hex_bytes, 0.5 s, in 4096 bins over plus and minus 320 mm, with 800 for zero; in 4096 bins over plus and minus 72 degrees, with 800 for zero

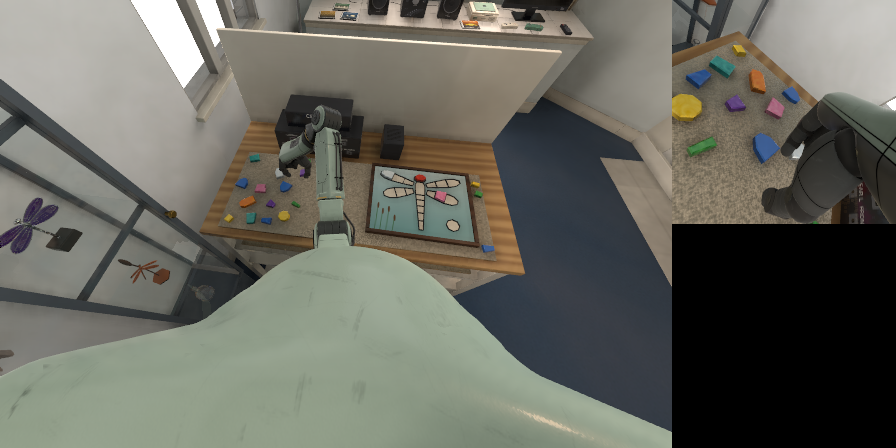R -149 664 567, 1 100 3, -100 1 9, 29, tips 20 23 148, 20 90 150, 8 52 89, -14 49 80. Camera 746, 0 88 47, 100 0 0

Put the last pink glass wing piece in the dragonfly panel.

872AF885D802834786BF0800800800800800800800800800800800800
